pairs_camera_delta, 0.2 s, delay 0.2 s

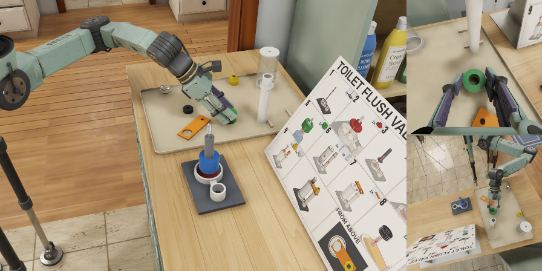R 67 -70 1087, 67 59 44, -9 66 -74, 45. Base. Camera 1565, 1 -75 -66

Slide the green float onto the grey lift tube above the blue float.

position x=+0 y=-10 z=-12 grip=-6 | base forward=+0 left=+0 turn_left=+0.0
